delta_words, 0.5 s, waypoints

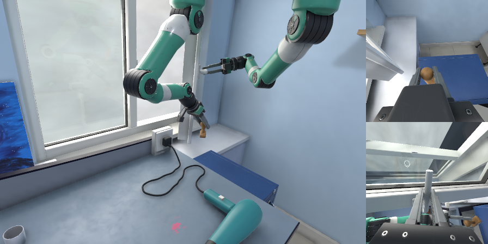R 128 149 1137, -95 26 -16, 26 96 0, 17. L 135 383 939, 50 76 40, 69 -7 -72, 30. Base. Camera 587, 3 37 93, 100 -8 0

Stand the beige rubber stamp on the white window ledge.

R up 2 near 5 ccw 1 tipleft 1 close 7 L left 82 down 6 away 18 tipnear 6 ccw 38 tipright 1 close 5 B500500500
